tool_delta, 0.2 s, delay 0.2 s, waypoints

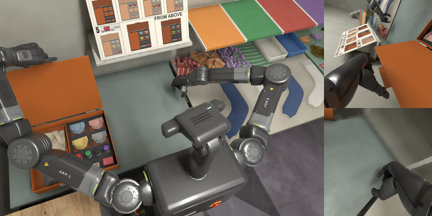R 158 1004 698, 3 99 -9, -71 9 70, 25, tips 14 19 124, 15 74 125, 6 44 74, -10 40 66, -21 39 59. L -428 703 609, -21 79 58, -94 0 -33, 72, tips 15 12 123, 15 -106 124, 6 -44 75, -10 -40 66, -22 -39 60. Base. Camera 1901, 6 86 51, 100 -7 0

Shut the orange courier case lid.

R500500500500500501500t500500500i500500500m500500500r500500500l501501499 L499500517499500499501t500500500i500500500m500501500r500500500l500500500 B499500500
